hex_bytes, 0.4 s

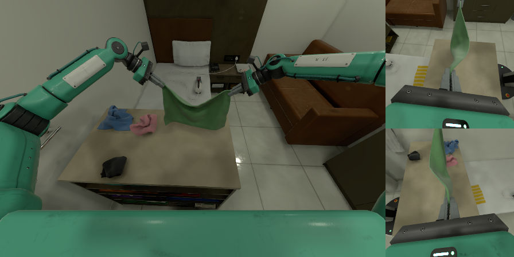R 188 377 543, -71 68 15, 4 -17 98, 4. L -149 339 557, 67 74 10, -4 17 -98, 3. Base. Head 0 50. Camera 1505, 0 77 64, 100 0 0

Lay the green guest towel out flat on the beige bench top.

80C8677698006E07F4F266B37E48988037BB810FFF800800800800800
